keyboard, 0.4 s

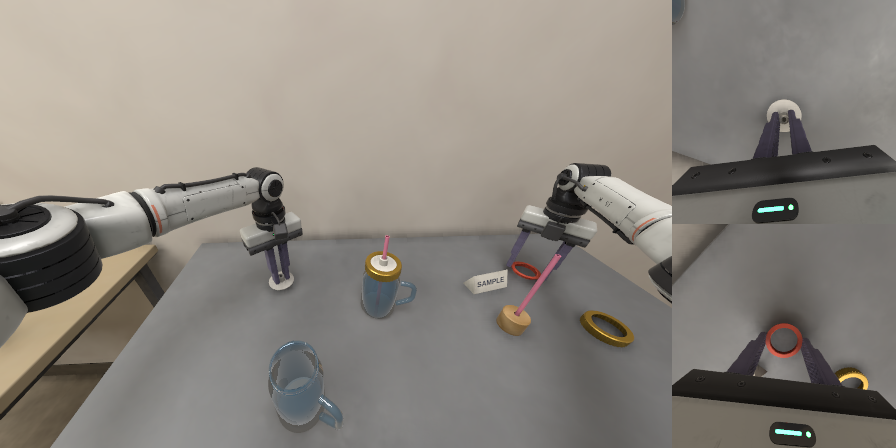R 527 436 453, 0 100 0, 74 0 -68, 65. L -146 437 423, 0 100 0, -80 0 -61, 17. Base. Camera 462, 0 54 84, 100 0 0

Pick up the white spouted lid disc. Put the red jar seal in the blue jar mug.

R> a3 r65 s8 x3 L> r13 x3
